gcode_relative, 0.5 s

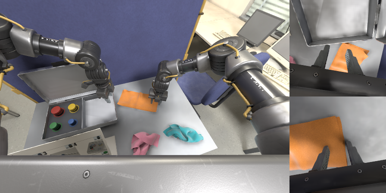R 507 -76 18, 1 7 -100, -18 -98 -7, 42. L 473 205 131, 0 1 -100, 100 -5 0, 40. Base. Head 0 56. Camera 121 0 669, 56 0 -83, 0 -100 0

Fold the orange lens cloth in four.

T1 G91 G1 X-0.6 Y0.8 Z-5.0 A0.2 B0.0 C0.0 S38.3
